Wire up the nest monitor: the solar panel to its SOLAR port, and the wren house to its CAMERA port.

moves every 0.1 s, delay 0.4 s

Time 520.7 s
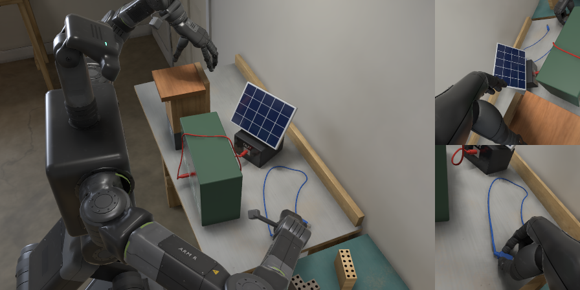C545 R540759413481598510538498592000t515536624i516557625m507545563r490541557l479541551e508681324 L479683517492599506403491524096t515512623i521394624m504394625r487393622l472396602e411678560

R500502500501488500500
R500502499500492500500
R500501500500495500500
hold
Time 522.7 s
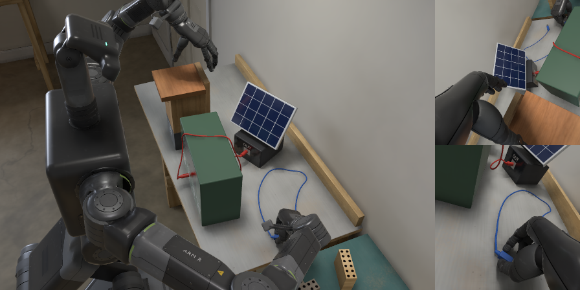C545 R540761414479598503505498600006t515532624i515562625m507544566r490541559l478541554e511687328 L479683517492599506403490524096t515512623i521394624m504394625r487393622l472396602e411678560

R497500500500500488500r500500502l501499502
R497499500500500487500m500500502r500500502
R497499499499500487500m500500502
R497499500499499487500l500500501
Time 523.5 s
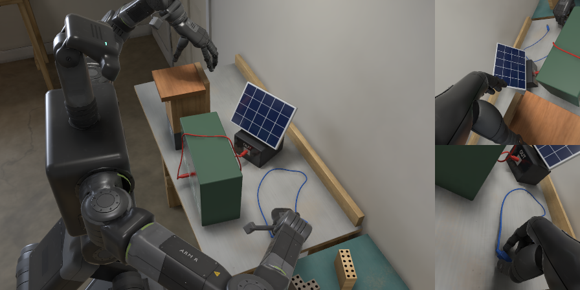C545 R540761413507600501504499600007t515531624i515563625m506543574r490540566l479539559e509681324 L479683517492599506403490524096t515512623i521394624m504394625r487393622l472396602e411678560

R498500499499500487500
R498500500499500487500
R498500499499500487500
R498501499499499487500
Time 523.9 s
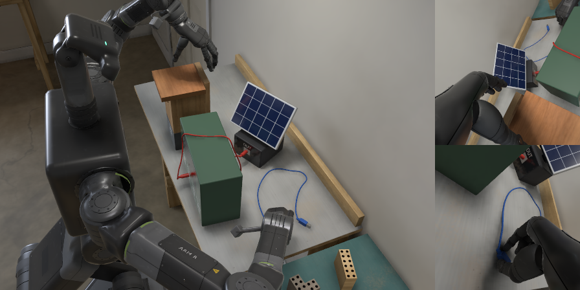C545 R539761414525597500503499600007t515531624i515563625m506543574r490541566l479539560e508679323 L479683517492599506403490524096t515512623i521394624m504394625r487393622l472396602e411678560

R498501500499499487500
R498501500500500487500
R498500500500500487500
R498500499499500487500
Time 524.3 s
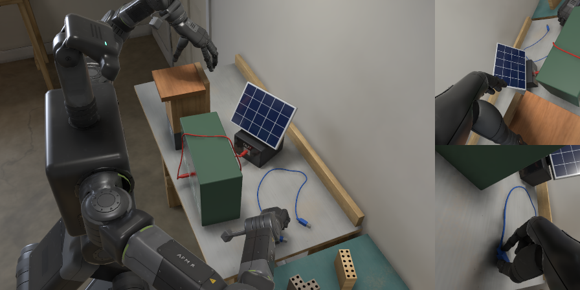C545 R539761413542591499503500600007t515531624i515563625m506543574r490541566l479539560e505686320 L479683517492599506403490524096t515512623i521394624m504394625r487393622l472396602e411678560

R498501499499500486500
R498501500499500487500
R499501500499500487500
R498501500500499487500
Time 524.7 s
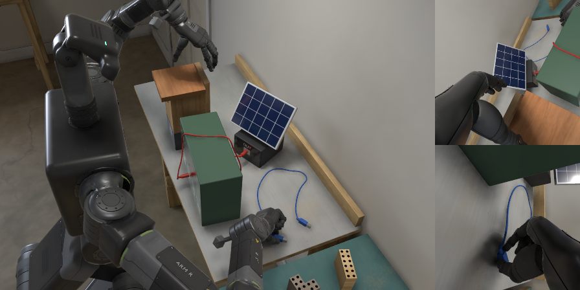C545 R539761414558582498503500600007t515531624i515563625m506543574r490541566l479539560e502692318 L479683517492599506403491524096t515512623i521394624m504394625r487393622l472396602e411678560

R498501500500499487500
R498501500499500487500e498511502
R498501500499500490500
R499501500500500494500
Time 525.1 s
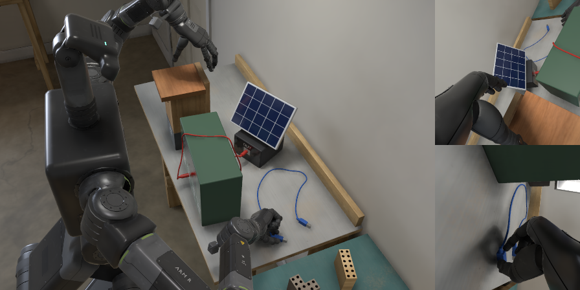C545 R539761414572569497503501600007t515531624i515563625m506543574r490541566l479539560e500699318 L479683517492599506403491524096t515512623i521394624m504394625r487393622l472396602e411678560

hold
R500499500500500499500
hold
hold
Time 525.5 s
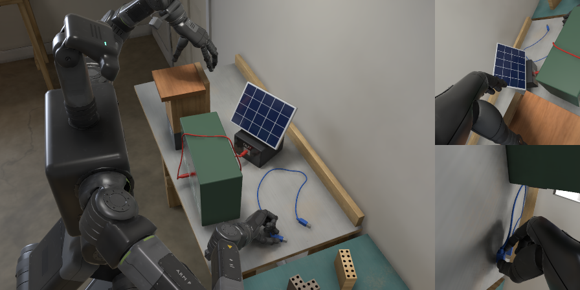C545 R538761414582557497503502600007t515531624i515563625m506543574r490541566l479539560e499703318 L479683517492599506403491524096t515512623i521394624m504394625r487393622l472396602e411678560

R500500499
R500500499500501500500
R501500499500504500500
R501500501500507500500
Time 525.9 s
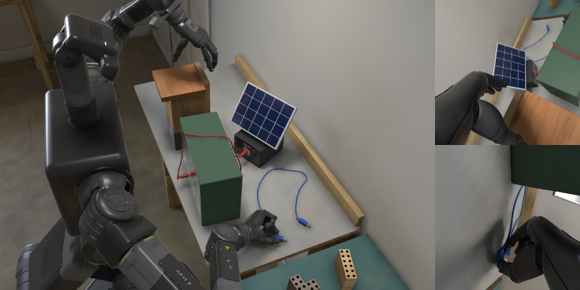C545 R538761414583556497503501600007t515531624i515563625m506543574r490541566l479539560e499703318 L479683517492599506403491524096t515512623i521394624m504394625r487393622l472396602e411678560

R501501501500509500500
R501501501500511500500
R501501500500512500500
R501501500500510500500
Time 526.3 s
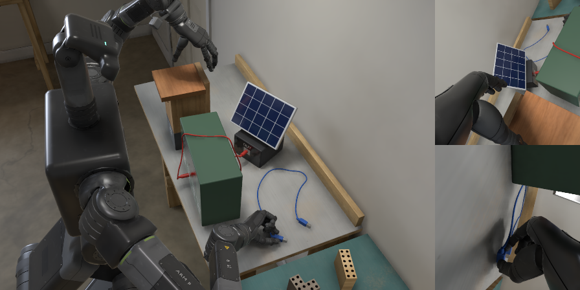C545 R539761413583556494506501600007t515531624i515563625m506543574r490541566l479539560e500704320 L479683517492599506403491524096t515512623i521394624m504394625r487393622l472396602e411678560

R501501501500507500500
R500500501500504500500
R500499500500502500500
R500499499
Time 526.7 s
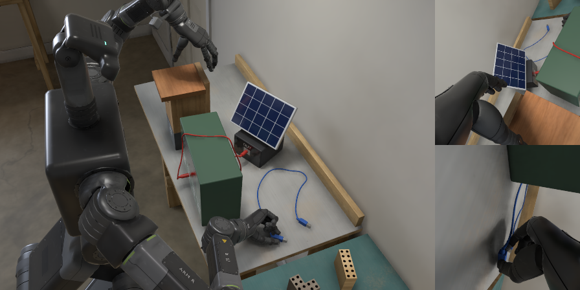C545 R539762413581556481522501598007t515531624i515563625m506543574r490541566l479539560e502709325 L479683517492599506403491524096t515512623i521394624m504394625r487393622l472396602e411678560

hold
Rt500504500i500495500
hold
Rt500504500i500495500
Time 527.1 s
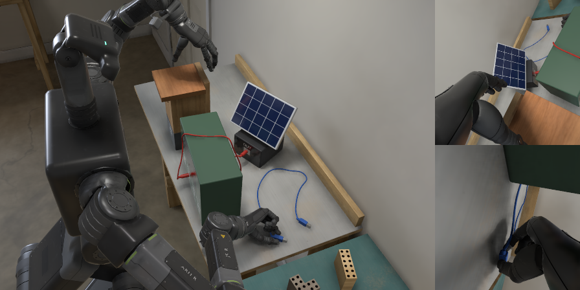C545 R539762414580556477527501596007t515531624i515563625m506543574r490541566l479539560e502710326 L479683517492599506403491524096t515512623i521394624m504394625r487393622l472396602e411678560

Rt500504500i501494500
Rt501505499i501494498m500500499r500500499l500500499
Rt501511496i502488495m500500497r500500497l500500497
Rt502519493i503480492l501500497
Rm500500497r500500497
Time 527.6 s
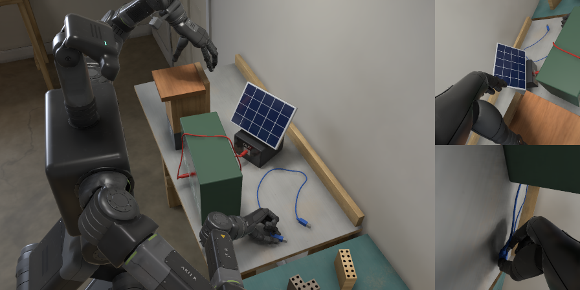C545 R539762414580556477527501596002t515534624i516559626m506543574r490541566l479539560e502710326 L479683517492599506403491524096t515512623i521394624m504394625r487393622l472396602e411678560

Rm500500497r500500497l501501497
Rm500500497
Rm500500497r500500497
Rm500500497r500500497l500500498
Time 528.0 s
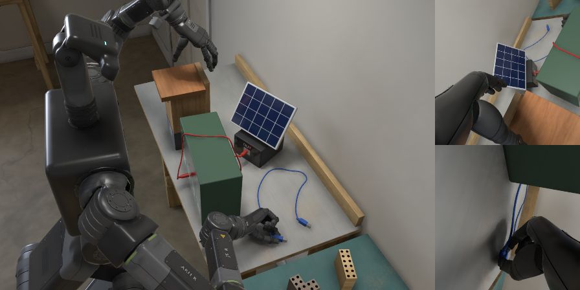C545 R539762414580556477527501596000t515535624i516556626m506543571r490540563l479539557e502710326 L479683517492599506403491524096t515512623i521394624m504394625r487393622l472396602e411678560

hold
Rm500500497r500501497l500500498
hold
R501500500
